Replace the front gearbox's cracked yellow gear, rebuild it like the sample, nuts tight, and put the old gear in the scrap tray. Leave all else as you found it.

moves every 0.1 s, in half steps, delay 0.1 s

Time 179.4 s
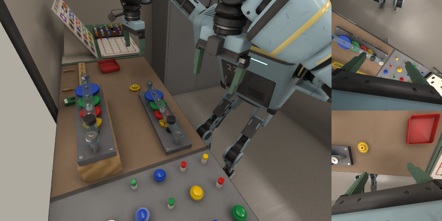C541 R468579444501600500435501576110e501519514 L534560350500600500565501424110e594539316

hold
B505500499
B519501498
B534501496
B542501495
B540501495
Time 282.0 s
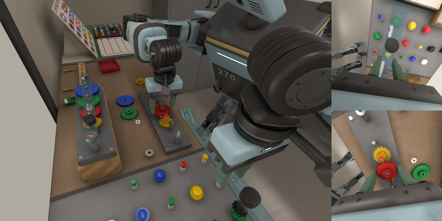C541 R502602366500600500404500472058e470553436 L532573288499600500407499462029e608531293

R500510500
R500510500
R500510500
R500512500
R500508500
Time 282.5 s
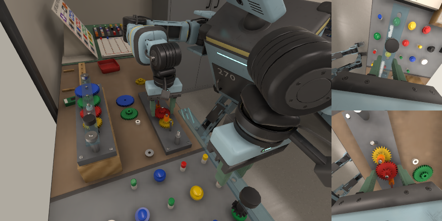C541 R502605366500600500404500472058e470555436 L532573288499600500407499462029e608531293

R500504500
hold
hold
R500502500500500500514
R500502500500500500512
R500500500
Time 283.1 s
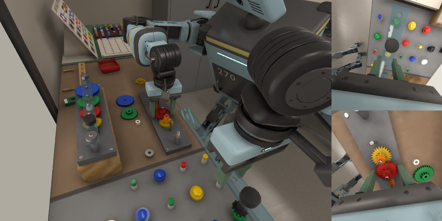C541 R502605366500600500404500472072e470555436 L532573288499600500407499462029e608531293

hold
R500490500
R500478500
R500456500e503470499
R500432500
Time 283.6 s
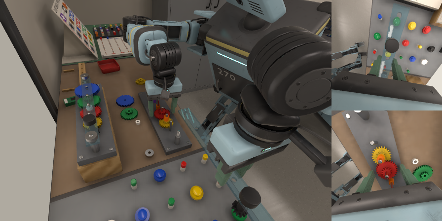C541 R502603366500600500404500473070e470554436 L532573288499600500407499462029e608531293

R482428495500498500485
R450444488500494500500
R423474482501494498473
R411504478500494500500
R424536480500492500490e496518500
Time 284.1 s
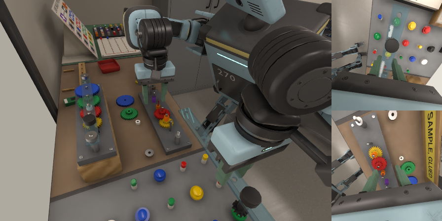C541 R490589363501600500405501469040e471549436 L532573289499600500407499462029e608531293

R448562487500492500500e496528500
R472568493499492502500e496528500
R488558498499492502500e495526504
R496534500e497516501
Re498512499
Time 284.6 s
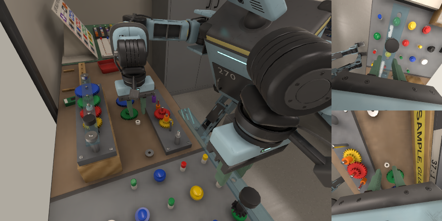C541 R480603360501600499407500462031e470555437 L532573288499600500407500462029e608530293

R500502500
hold
hold
R500512500
R500526500
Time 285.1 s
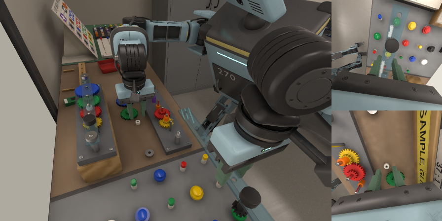C541 R480604360500600499407500462031e469556437 L532573288499600500407499462029e608531293

R499534502
R499534502
R500526500
R501514498
R502506501
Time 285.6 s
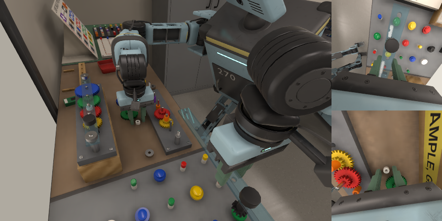C541 R479611360500600499407500462031e469560437 L532573288499600500407499462029e608531293

hold
R500500500
R500500500502498501476
hold
R500500500500500500500
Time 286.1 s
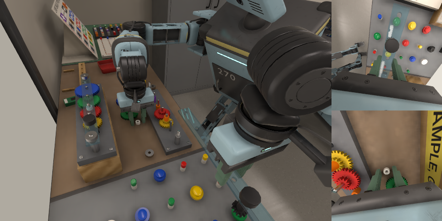C541 R480612360500600500408500462031e469560437 L532573288499600500407499462029e608531293

hold
hold
hold
hold
hold
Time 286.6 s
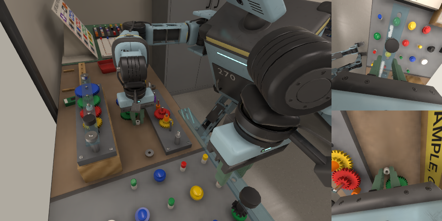C541 R480612360500600500408500462016e469560437 L532573288499600500407499462029e608531293

hold
hold
R500488500
R500472500
R501452498e503470499
R503436499
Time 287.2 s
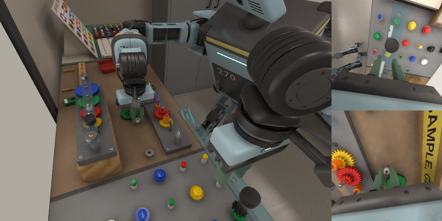C541 R480607360500600499408500462015e469557437 L532573289499600500407499462029e608530293

R508418502
R522412505
R550428512
R574454519e505472498
R582488521e504484497
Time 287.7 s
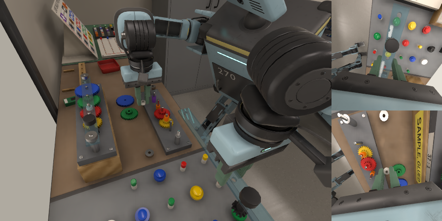C541 R489588363500600500408500462015e471547436 L532573288499600500407499462029e608530293

R579514519e503496495
R555532512
R528534507
R508520502
R502508501
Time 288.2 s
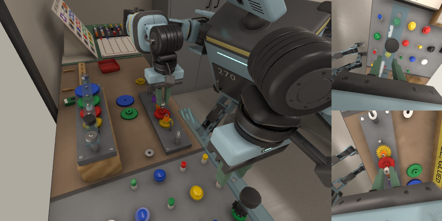C541 R502593366500600500408500462015e471549436 L532573288499600500407499462029e608530293

hold
hold
R498502499
R498506499
R500510500
R500510500
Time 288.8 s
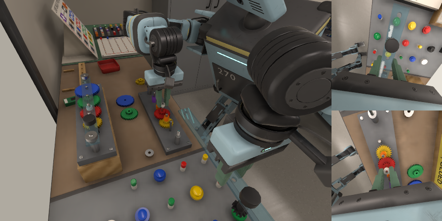C541 R502595366500600500408500462015e471550436 L532573288499600500407499462029e608530293

R499510502
R500512500
R500512500
R500512500
R500510500
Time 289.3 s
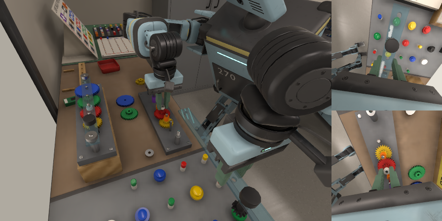C541 R502598366500600500408500462015e470551436 L532573288499600500407499462029e608530293

R500510500
R500512500
R500512500
R500508500
hold
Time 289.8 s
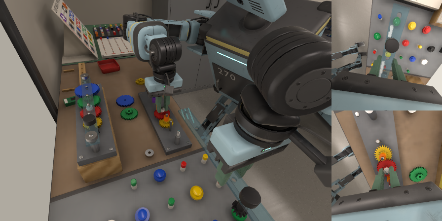C541 R502601366500600500408500462015e470553436 L532573288499600500407499462029e608530293

hold
hold
R500500500500500500515
R500500500500500500512
hold
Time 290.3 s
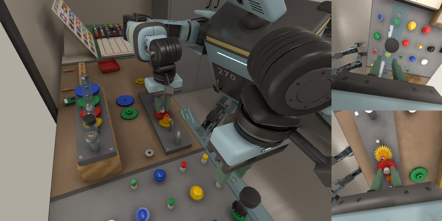C541 R502601366500600500408500462030e470553436 L532573288499600500407499462029e608530293

hold
R500494500
R500486500
R500470500
R500454500
